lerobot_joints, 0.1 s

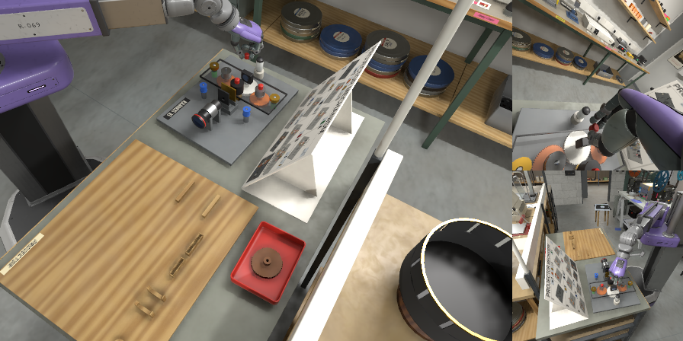R joints -64 93 118 6 -56 -10, 330 651 131, 0 1 -100, 30 95 1, 10, tips 14 34 122, 23 59 122, 6 59 123, -8 30 72, -18 31 64. Torso joints 662. Base. Camera 1033 111 842, -42 37 -83, 59 80 6
{"j1.pos": -64.0, "j2.pos": 92.9, "j3.pos": 117.7, "j4.pos": 6.5, "j5.pos": -55.9, "j6.pos": -10.4, "grip.pos": 11, "thumb_x.pos": 14.4, "thumb_y.pos": 34.1, "thumb_z.pos": 121.8, "index_x.pos": 23.3, "index_y.pos": 59.2, "index_z.pos": 122.2, "middle_x.pos": 5.9, "middle_y.pos": 59.2, "middle_z.pos": 123.0, "ring_x.pos": -8.3, "ring_y.pos": 29.6, "ring_z.pos": 71.6, "little_x.pos": -17.5, "little_y.pos": 31.1, "little_z.pos": 63.6, "t1.pos": 661.6, "forward.pos": 0.0, "left.pos": 0.0, "turn_left.pos": 0.0}

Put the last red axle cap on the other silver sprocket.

{"j1.pos": -66.0, "j2.pos": 91.7, "j3.pos": 67.6, "j4.pos": 0.8, "j5.pos": -54.7, "j6.pos": -0.8, "grip.pos": 0, "thumb_x.pos": 14.7, "thumb_y.pos": 38.3, "thumb_z.pos": 120.4, "index_x.pos": 23.3, "index_y.pos": 58.2, "index_z.pos": 122.2, "middle_x.pos": 5.9, "middle_y.pos": 56.1, "middle_z.pos": 121.6, "ring_x.pos": -8.3, "ring_y.pos": 29.7, "ring_z.pos": 70.6, "little_x.pos": -16.5, "little_y.pos": 31.1, "little_z.pos": 64.5, "t1.pos": 661.6, "forward.pos": -0.1, "left.pos": 0.0, "turn_left.pos": 0.0}
